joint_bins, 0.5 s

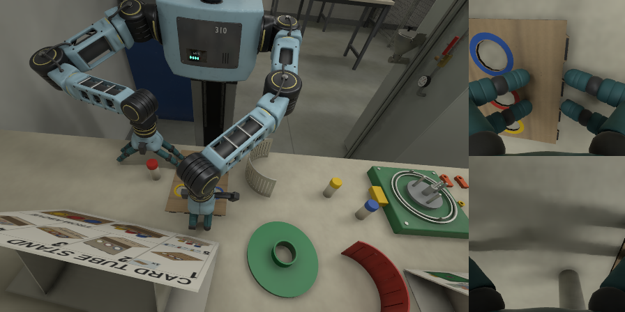R joints 65 48 -79 119 -109 95 159, 393 -160 4, 0 -6 -100, 0 100 -6, 112, tips 18 -95 113, 19 93 114, -19 93 114, -19 -93 114. L joints 81 0 -93 42 -88 88 41, 551 29 -2, -16 0 -99, 99 -1 -16, 30, tips 19 23 109, 19 -23 109, -19 -23 109, -19 23 109. Torso joints 670. Base. Camera 842 79 574, -66 4 -75, -3 100 8

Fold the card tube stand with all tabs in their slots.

127 127 127 126 127 127 127 255 128 128 128 128 129 127 128 129 127 128 128 128 127 125 128 123 128 127 125 69 128 128 128 128 128 128 128 128 128 128 128 128 128 128 128 128
